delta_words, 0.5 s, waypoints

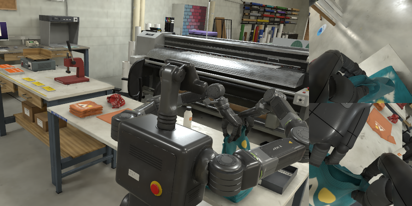R 455 512 1198, 0 100 1, -74 -1 67, 3, tips 16 34 125, 22 52 126, 9 52 127, -12 47 122, -27 49 109. L 364 513 1113, 0 100 0, -74 -1 67, 3, tips 15 -37 125, 24 -54 126, 4 -55 125, -13 -49 122, -28 -50 109. Base. Camera 778, 2 31 95, 100 -6 0

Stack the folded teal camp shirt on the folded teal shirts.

R left 1 away 2 tipaway 0 close 3t503536483i497477489m496486493r500500500l500500500 L left 1 away 2 tipaway 0 close 3t505465483i495520491m500508496r501501499l500500500 B492470500
